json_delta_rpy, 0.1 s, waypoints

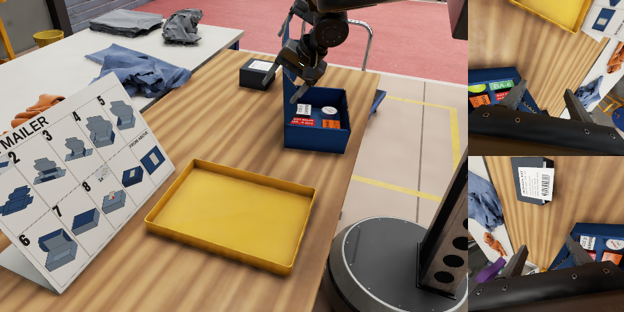R 559 -75 219, 42 28 -86, -83 -25 -49, 74. L 483 285 216, 50 -9 -86, 87 11 49, 74. Base. Camera 257 1105 635, 32 -73 -60, -92 -40 0

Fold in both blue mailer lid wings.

{"right": {"position": {"x": -17.1, "y": 10.3, "z": -7.0}, "rotation": {"roll": 16.3, "pitch": 15.1, "yaw": 2.6}}, "left": {"position": {"x": -12.0, "y": -16.0, "z": -5.2}, "rotation": {"roll": -20.3, "pitch": 7.6, "yaw": -1.6}}}
